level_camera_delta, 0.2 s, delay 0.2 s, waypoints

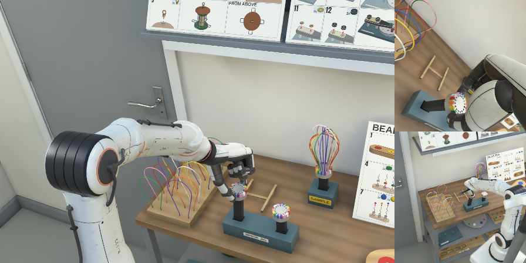R -15 944 1031, 23 96 -15, 56 -1 83, 27, tips 21 33 177, 22 99 178, 9 64 89, -15 61 79, -31 60 72. Base. Camera 1098, -8 57 81, 99 14 0

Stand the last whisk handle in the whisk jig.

R500502500500500500485t501512498i501488498m500500500r500500500l501499501 B500500500
